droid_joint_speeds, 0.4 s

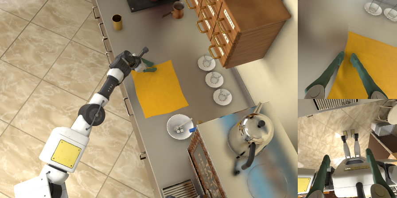R joints 170 -3 -117 62 64 115 -58, 473 34 283, -36 1 -93, 0 -100 -1, 124. L joints 138 48 -137 13 -32 49 -79, 777 837 20, 64 7 -77, 12 -99 1, 23. Torso joints 252. Camera 473 -31 1591, 13 39 -91, 95 -31 0

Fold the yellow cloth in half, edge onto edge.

[0.00, 0.00, 0.00, 0.00, 0.00, 0.00, 0.00, 0.00, 0.01, 0.00, 0.01, 0.01, -0.02, -0.01, -0.02, 1.00, 0.000]
